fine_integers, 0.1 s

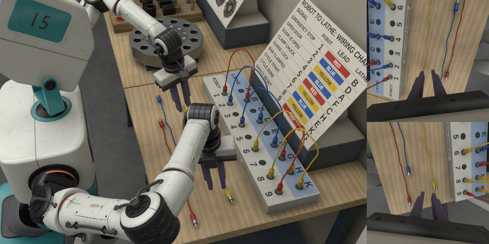R 456 -203 94, 18 -3 -98, 94 -30 18, 24. L 458 134 94, 18 2 -98, -94 -29 -17, 24. Base. Camera 184 -823 973, 20 69 -69, 96 -28 0
45572,-20326,9425,24271,17672,1868,2373,45820,13364,9394,-24239,17884,-1941,2362,0,0,0

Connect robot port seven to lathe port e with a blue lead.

44266,-17896,8960,23159,18294,2,2373,44552,17233,8995,-23091,18411,78,2362,-4,0,0
